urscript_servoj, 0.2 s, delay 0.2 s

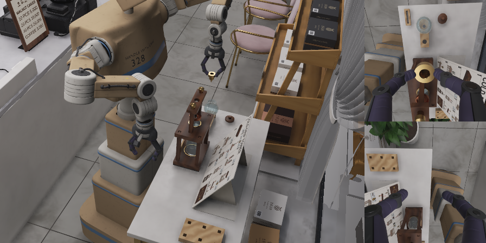R joints 124 54 -124 123 -74 13 -35, 322 -351 382, 0 0 -100, -98 -18 0, 59, tips 0 -39 146, 0 37 147. L joints 117 42 -114 134 -72 10 12, 293 266 377, 0 -1 -100, 98 21 0, 28, tips 0 21 145, 0 -23 145. Torso joints 648. Base. Camera 915 -1233 1483, -34 67 -66, 87 49 5
servoj([2.1569, 0.9386, -2.1670, 2.1467, -1.2994, 0.2208, -0.6136]) # right
rq_move(135) # right
set_thumb([0.000, -0.039, 0.146]) # right
set_index([0.000, 0.037, 0.147]) # right
servoj([2.0450, 0.7315, -1.9971, 2.3385, -1.2536, 0.1728, 0.2031]) # left
rq_move(199) # left
set_thumb([0.000, 0.021, 0.145]) # left
set_index([0.000, -0.023, 0.145]) # left
set_torso([0.648])
set_base([0.000, 0.000, 0.0000])

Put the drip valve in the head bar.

servoj([2.1562, 0.9389, -2.1672, 2.1462, -1.2986, 0.2199, -0.6142]) # right
servoj([2.1927, 0.4488, -1.8986, 2.1999, -1.1977, 0.4232, 0.3800]) # left
rq_move(229) # left
set_thumb([0.000, -0.007, 0.131]) # left
set_index([0.000, 0.020, 0.121]) # left
set_base([0.000, 0.000, 0.0001])
